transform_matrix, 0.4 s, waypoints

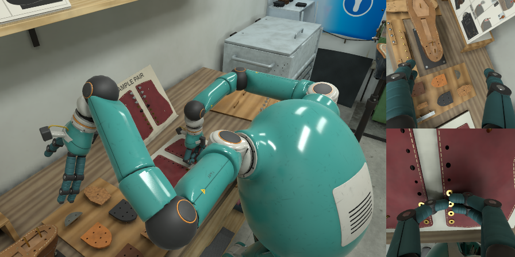R 326 151 846, 0 0 -100, 31 -95 0, 2, tips 0 -11 130, 12 5 129, -12 10 132. L 244 625 1129, 20 54 -82, 98 -7 19, 126, tips 0 75 145, 12 -74 147, -12 -74 147. Base. Camera -338 676 1611, 64 -50 -58, -62 -79 0
right matrix: 0.951 0.310 0.002 0.326 0.310 -0.951 0.001 0.151 0.003 -0.001 -1.000 0.846; gripper: 0.002; thumb: 0.000 -0.011 0.130; index: 0.012 0.005 0.129; middle: -0.012 0.010 0.132
left matrix: -0.045 0.980 0.196 0.244 0.840 -0.069 0.538 0.625 0.541 0.189 -0.820 1.129; gripper: 0.126; thumb: 0.000 0.075 0.145; index: 0.012 -0.074 0.147; middle: -0.012 -0.074 0.147
base: 0.000 0.000 0.000

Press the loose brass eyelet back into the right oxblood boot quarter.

right matrix: 0.951 0.311 0.002 0.325 0.311 -0.951 0.001 0.151 0.002 -0.001 -1.000 0.843; thumb: 0.000 -0.012 0.130; index: 0.012 0.006 0.129; middle: -0.012 0.011 0.132
left matrix: -0.045 0.980 0.195 0.244 0.840 -0.069 0.538 0.625 0.541 0.188 -0.820 1.129
